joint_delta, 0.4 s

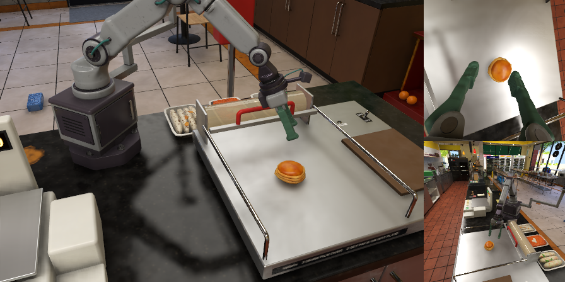R joints -10 50 81 0 22 -9, 583 99 192, 44 8 -89, 30 -95 7, 56. Camera 750 -704 707, -37 73 -58, 89 45 0

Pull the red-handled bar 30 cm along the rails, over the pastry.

R441349657503501375499
